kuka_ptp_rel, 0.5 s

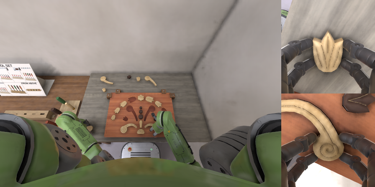R joints -23 -51 43 103 142 116 -139, 250 -123 49, -1 0 -100, 55 -83 -1, 33, tips 19 -24 146, 18 25 145, -18 26 145, -18 -25 146. L joints 48 -29 30 94 141 117 -59, 256 395 19, 0 0 -100, 88 48 0, 43, tips 19 29 147, 18 -30 147, -18 -29 147, -18 28 147. Torso joints 826. Base. Head 0 60. Camera 97 0 835, 50 0 -87, 0 -100 0

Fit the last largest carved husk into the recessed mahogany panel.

R: PTP_REL {A1 -0.15, A2 -2.19, A3 2.91, A4 2.33, A5 -2.40, A6 3.87, A7 -2.01}
R: GRIP(56.5)
R: SET_thumb({thumb_x -1.0, thumb_y -10.1, thumb_z 1.1})
R: SET_index({index_x 0.0, index_y 12.9, index_z 1.4})
R: SET_middle({middle_x 0.0, middle_y 11.8, middle_z 1.5})
R: SET_ring({ring_x 0.0, ring_y -8.9, ring_z 1.1})
L: PTP_REL {A1 -2.35, A2 -3.67, A3 3.06, A4 4.02, A5 -2.93, A6 5.14, A7 -0.58}
L: GRIP(25.9)
L: SET_thumb({thumb_x 0.0, thumb_y -19.7, thumb_z -4.9})
L: SET_index({index_x 0.0, index_y 27.6, index_z -7.9})
L: SET_middle({middle_x 0.0, middle_y 26.5, middle_z -8.1})
L: SET_ring({ring_x 0.0, ring_y -26.8, ring_z -8.1})
